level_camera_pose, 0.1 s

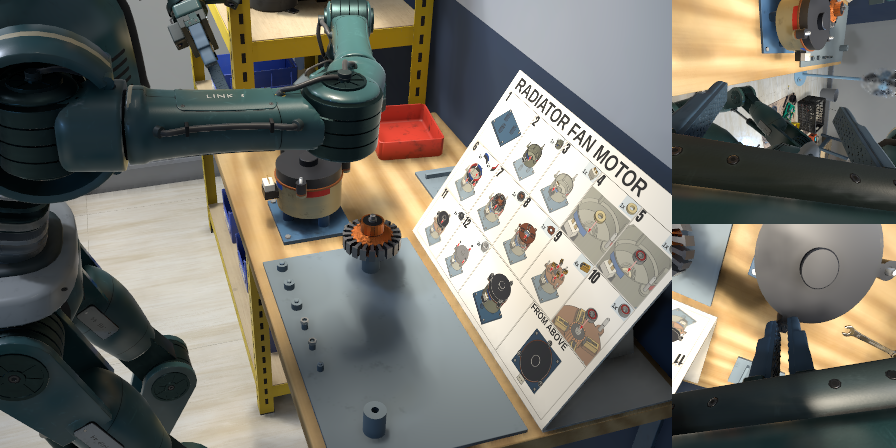R 20 586 1045, 0 100 0, -83 0 55, 9. L -202 532 1204, 40 59 -70, -5 -75 -66, 110. Base. Camera 711, 0 57 82, 100 -1 0
R505647511500600500417500555009 L450633551540559430495425434110 B500500500

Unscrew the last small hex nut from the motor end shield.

R505647511500600500411500545007
